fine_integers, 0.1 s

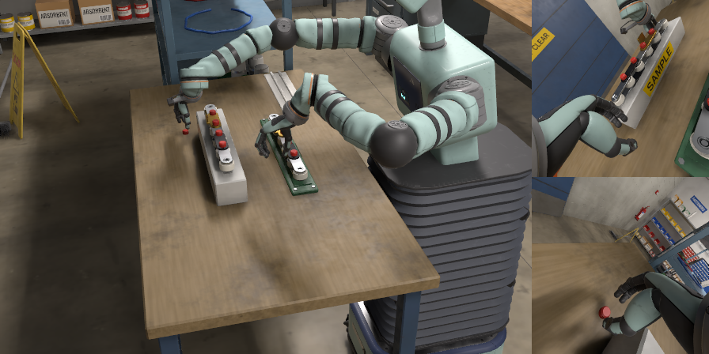R 699 -314 39, 0 0 -100, 26 -96 0, 35, tips 13 16 104, 20 63 105, 6 63 105. L 504 100 133, 0 0 -100, -94 34 0, 30, tips 13 -18 104, 20 -60 106, 5 -61 105. Base. Camera 771 1465 936, -15 -83 -53, -98 20 -4
69944,-31397,3853,31133,4178,12,3509,1281,1568,10433,2025,6339,10498,576,6335,10526,50368,10039,13298,18000,-25735,65,2987,1303,-1816,10446,2036,-6048,10557,499,-6078,10498,0,0,0

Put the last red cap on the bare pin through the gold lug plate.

69941,-31411,3579,31132,4175,8,3162,1281,1868,10433,2025,6139,10498,576,6035,10526,50372,10050,13294,18006,-25728,68,2995,1305,-1803,10445,2041,-6055,10555,502,-6026,10502,3,0,-3
